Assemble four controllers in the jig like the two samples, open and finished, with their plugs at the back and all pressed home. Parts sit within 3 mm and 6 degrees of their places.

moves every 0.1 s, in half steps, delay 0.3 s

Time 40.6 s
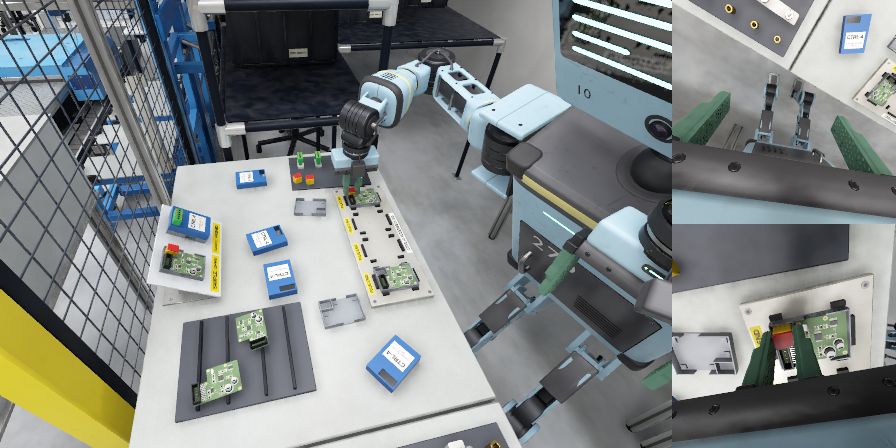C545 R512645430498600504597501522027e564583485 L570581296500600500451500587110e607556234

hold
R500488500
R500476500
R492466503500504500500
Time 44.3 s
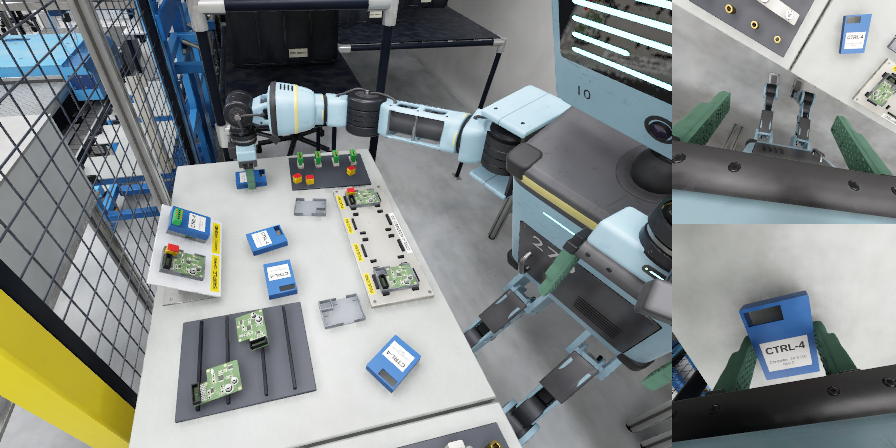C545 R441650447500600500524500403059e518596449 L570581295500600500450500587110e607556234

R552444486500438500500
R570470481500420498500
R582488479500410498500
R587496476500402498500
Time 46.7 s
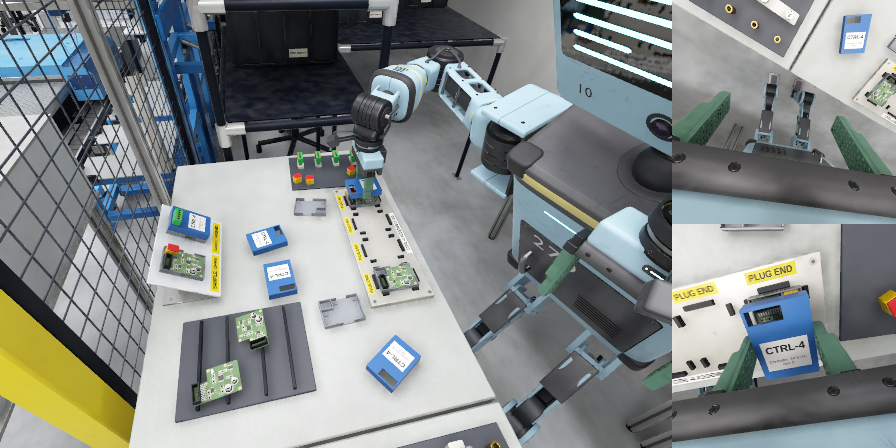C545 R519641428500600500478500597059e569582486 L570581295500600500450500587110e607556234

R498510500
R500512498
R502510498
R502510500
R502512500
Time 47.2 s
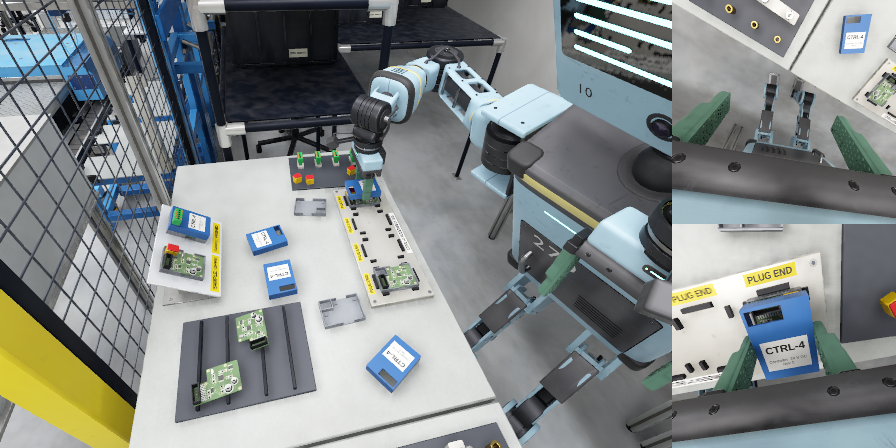C545 R519642428500600500478500597059e569582486 L570581295500600500450500587110e607556234

R500512500e498506498
R500512500e498508498
R500514502
R500516502
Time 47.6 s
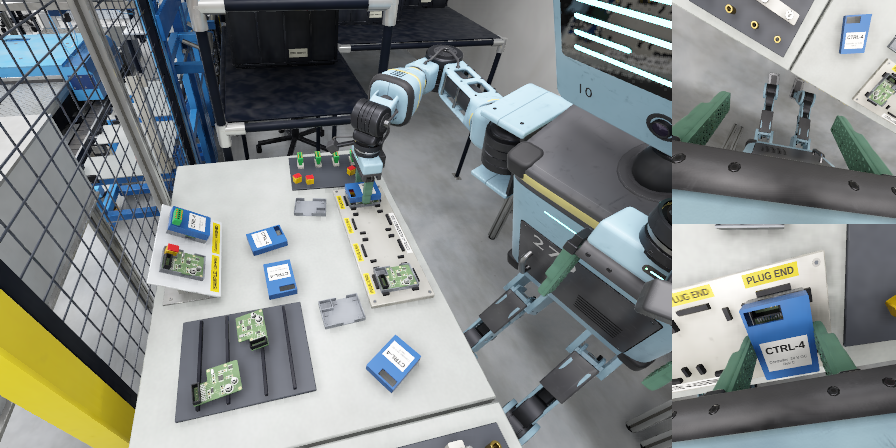C545 R519645428500600500478500597059e569583486 L570581295500600500451500587110e607556234

hold
R500516502
hold
hold
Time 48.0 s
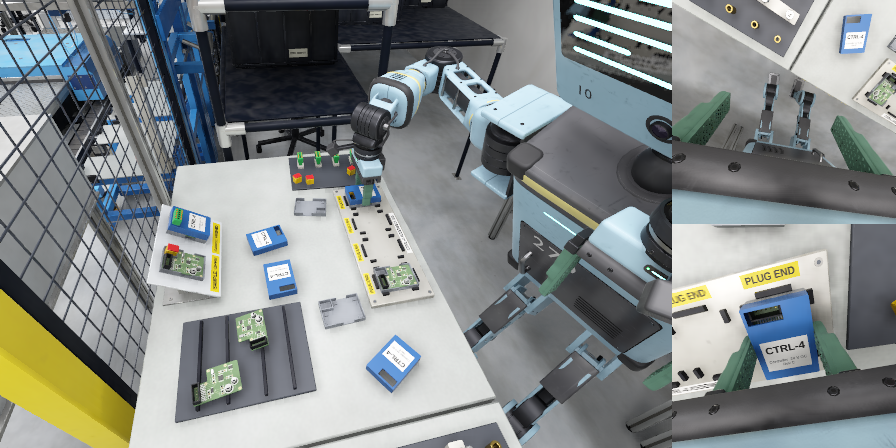C545 R519646428500600500478500597059e569583486 L571581295500600500451500587110e607556234

R500504502
R500496502502500500514
hold
R500496500
hold
R500496500
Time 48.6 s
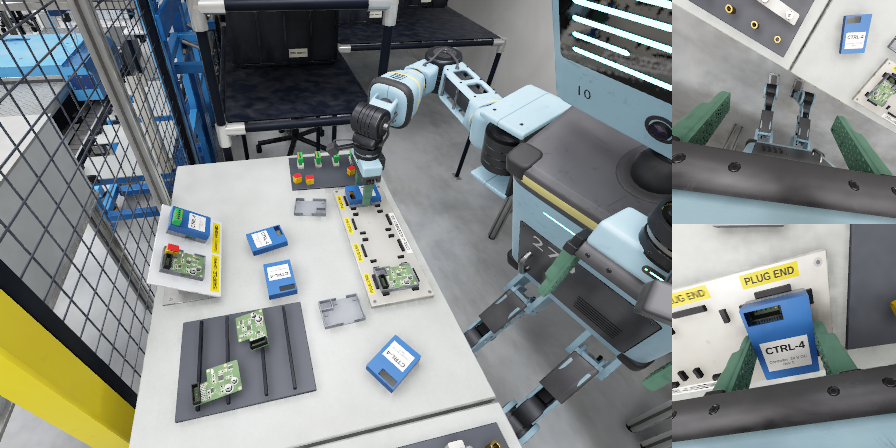C545 R519646428500600501478499597072e569583486 L570581296500600500450500587110e607556234

R500486500
R500474500
R496460501500502502500
R491456506500508500500
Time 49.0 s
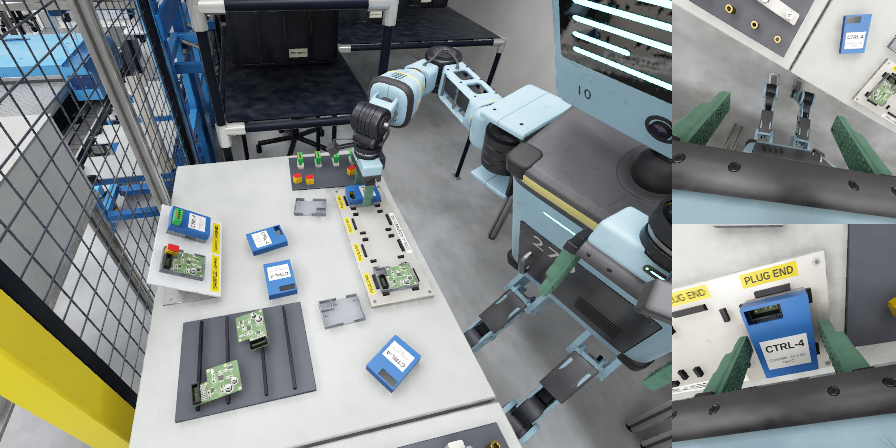C545 R519645428500600501478499597073e569583486 L570581295500600500450500587110e607556234

R477470520500524500500
R462490536500542500460e498504500
R443500555500562500460e494506499
R426502571500578500461e485504497
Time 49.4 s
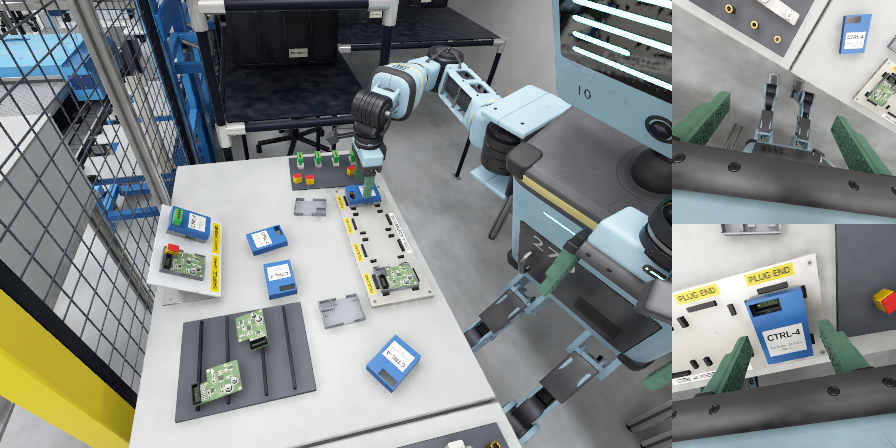C545 R518637429500600501483499598073e569583486 L570581295500600500451500587110e607556234

R413502579500590500500e472502493
R408500584500598500500e464504490
R406500586500600502500e457510488
R408502586500596502500
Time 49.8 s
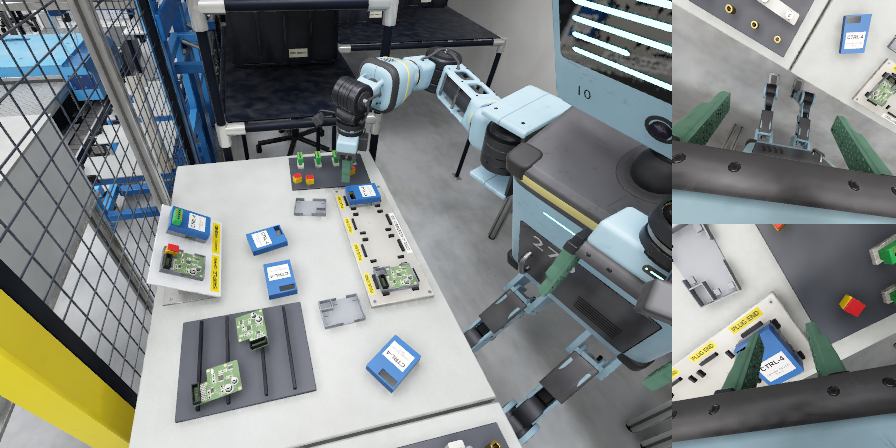C545 R504636442500600501532499595032e566584485 L570581295500600500451500587110e607556234

R418502576500584502500
R434506563502570502500
R453510543502550502500
R470516526502532502500
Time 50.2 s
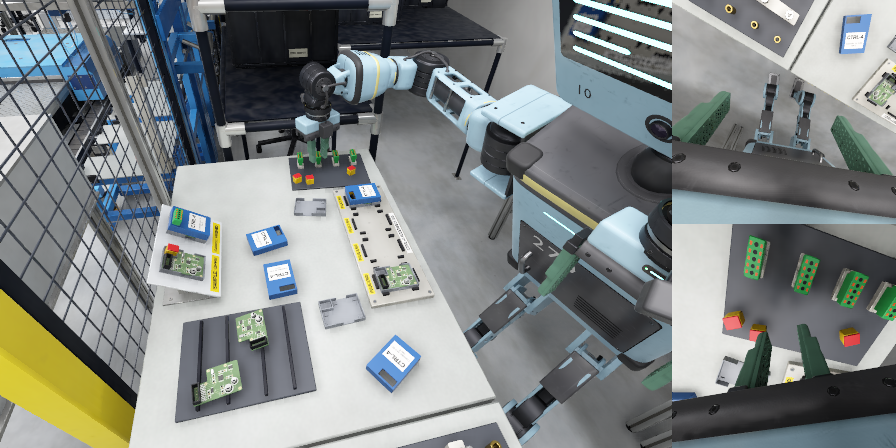C545 R484636460501600499587500549029e556586482 L570581295500600500451500587110e607556234

R484514513500516502500
R495510505
hold
hold
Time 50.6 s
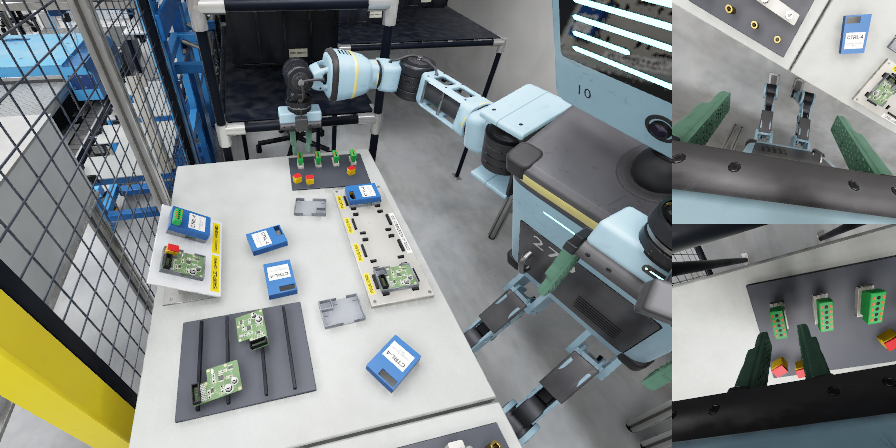C545 R475639468500600500598500518029e551587479 L570581295500600500451500587110e607556234

hold
R500510500
R500518502
R500522500
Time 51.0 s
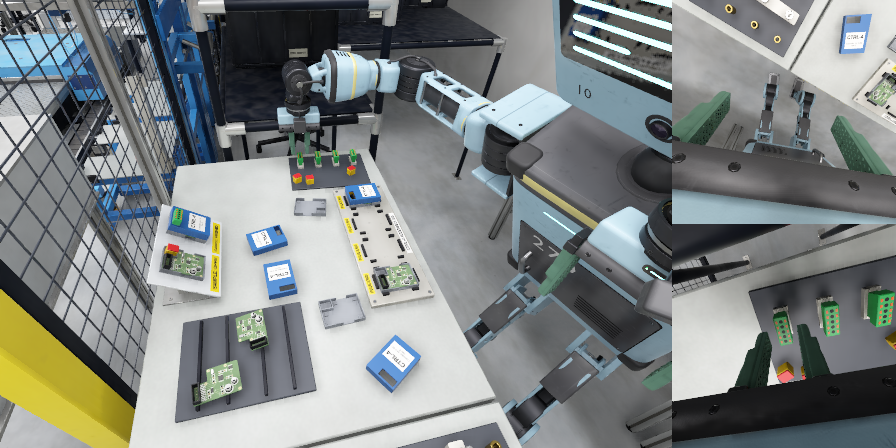C545 R474640468500600500599500517029e551587479 L570581295500600500450500587110e607556234

R500520500
R500516500
R500512500
hold
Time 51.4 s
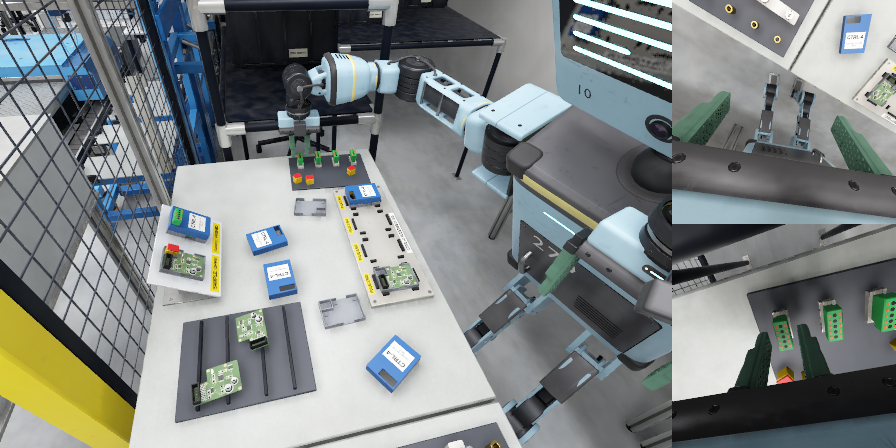C545 R474643468500600500599500517029e551587479 L570581295500600500450500587110e607556234

hold
R498500500502500500478
hold
R500500500
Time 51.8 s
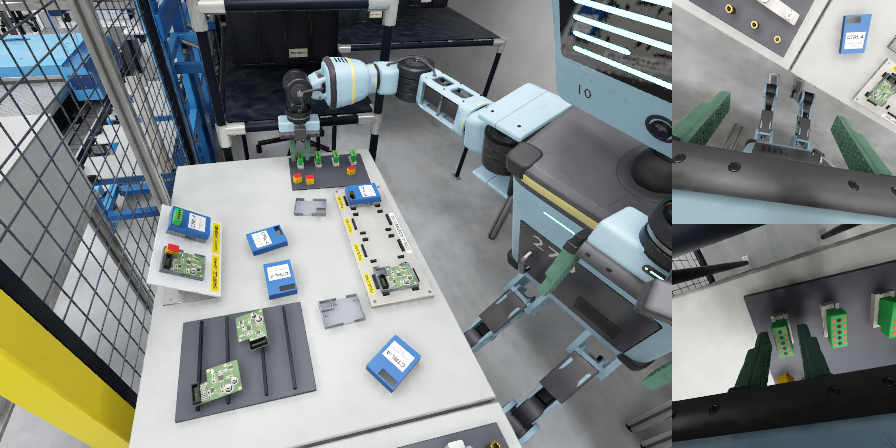C545 R474645468500600500599500517029e551587479 L570581295500600500451500587110e607556234

hold
R500498500
R500486500
R500472498
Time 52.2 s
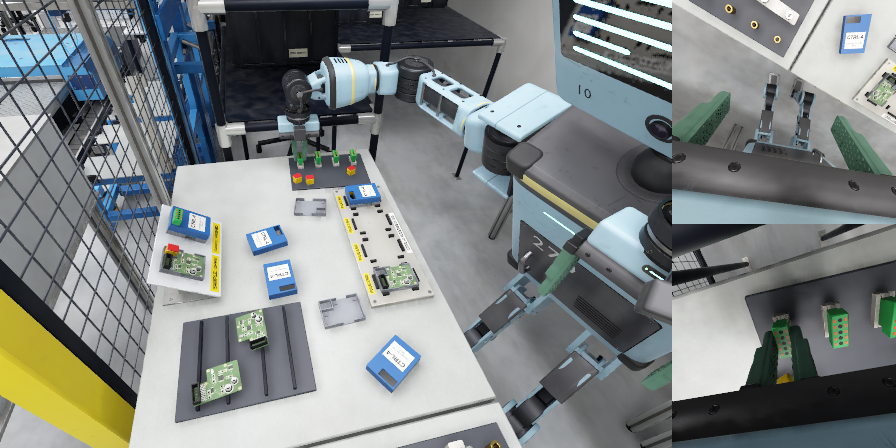C545 R474645468500600501599500517014e550587479 L570581295500600500451500587110e607556234

R505448493
R513434483
R530448464
R546474443500498498500e529498513
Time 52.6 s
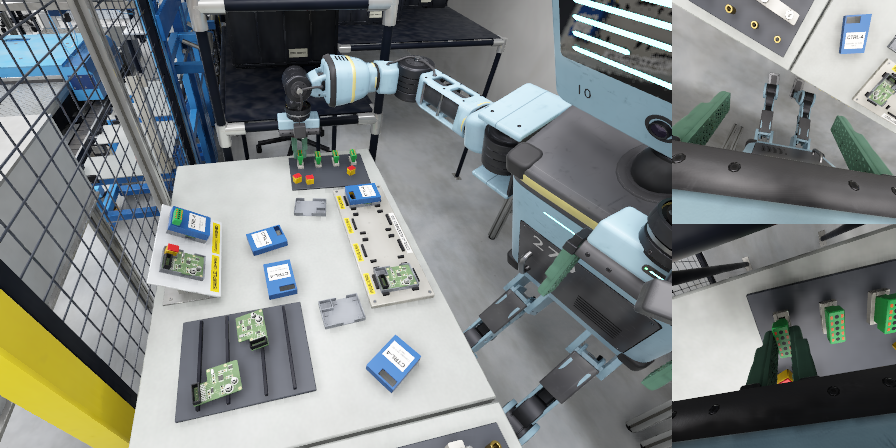C545 R474641468500600501599500517014e551587479 L570581295500600500451500587110e607556234

R560490428
R564498419498498500500
R568502416498496500500
R570502414498496498500
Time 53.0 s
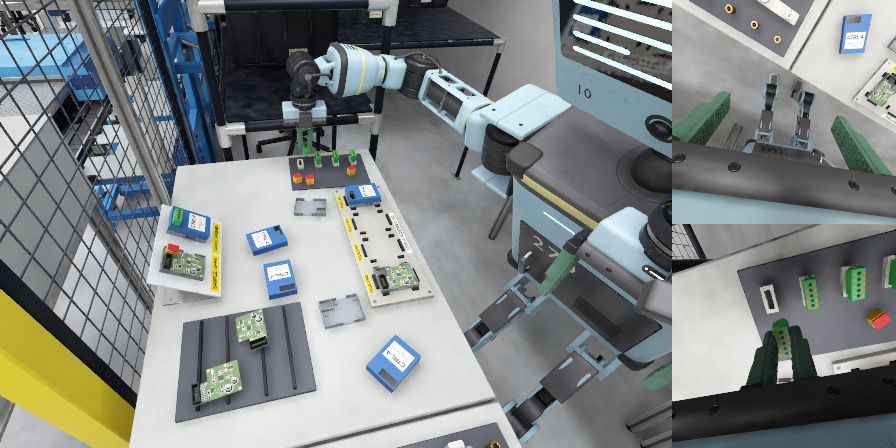C545 R482632459500600501598500518014e556585482 L570581295500600500450500587110e607556234

R570500416e511504504
R568500416498498498500
R563502421498496498500
R557506433
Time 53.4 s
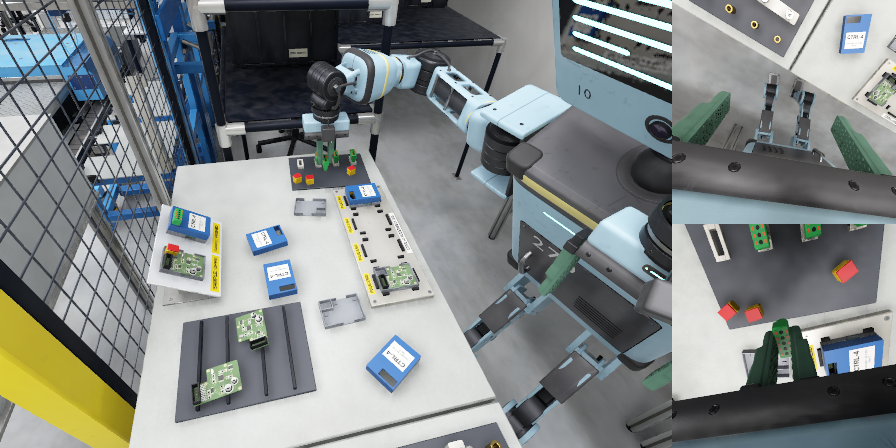C545 R497632441500600501598500520014e561584484 L570581295500600500451500587110e607556234

R538512454
R520516474
R508516488
R502510498500498500500
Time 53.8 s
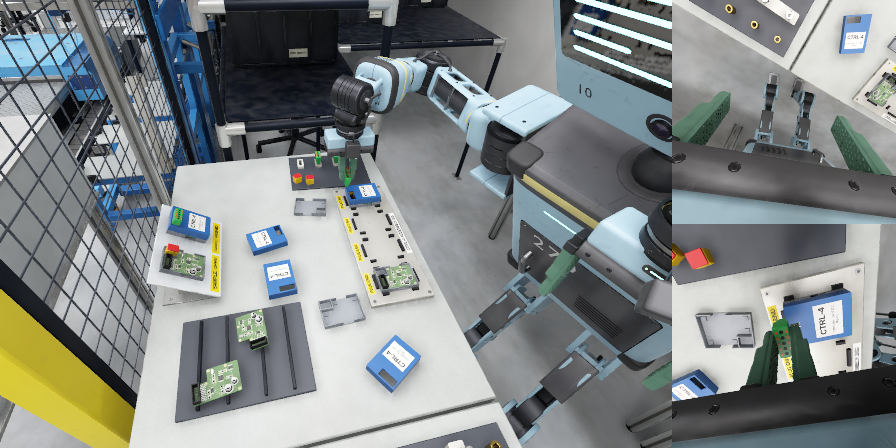C545 R510632426500600500598500522014e561584484 L570581295500600500450500587110e607556234

R500504500
R500502500
hold
hold
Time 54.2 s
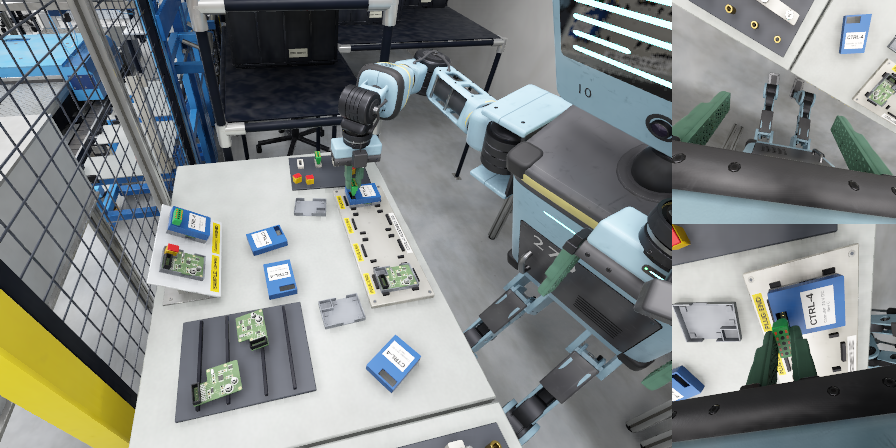C545 R512635424500600500597500523014e560584484 L570581295500600500451500587110e607556234

R498504500
R498510500502502498500
R500514498
R500516498
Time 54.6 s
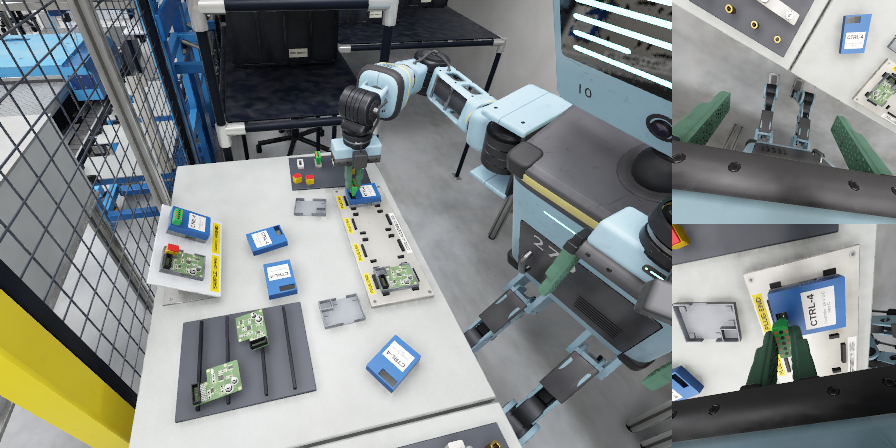C545 R512635424500600500597500523014e560584484 L570581295500600500451500587110e607556234

R500514500
R500514500
R500516500
R500518500
